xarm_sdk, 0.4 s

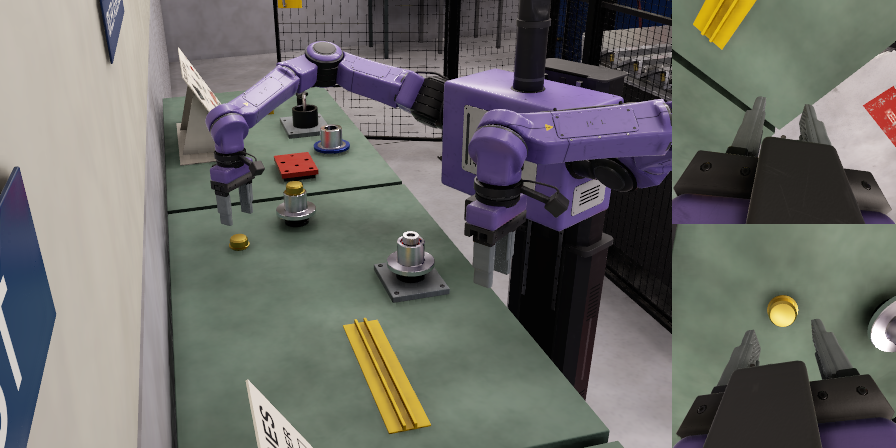R 534 -404 85, 0 0 -100, -94 -35 0, 62. L 469 289 212, 0 0 -100, -98 -18 0, 42. Base. Camera 1215 911 766, -53 -73 -44, -80 60 -4
right.set_servo_cartesian([534.3, -403.6, 85.5, -179.9, 0.1, -69.4])
right.set_gripper_position(559)
left.set_servo_cartesian([469.3, 289.4, 212.2, -179.9, 0.0, -79.5])
left.set_gripper_position(377)
base.move(0.0, 0.0, 0.0)

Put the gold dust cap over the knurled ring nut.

right.set_servo_cartesian([536.5, -404.1, 55.0, -179.9, 0.1, -69.5])
left.set_servo_cartesian([469.3, 289.3, 212.1, -179.9, 0.0, -79.5])
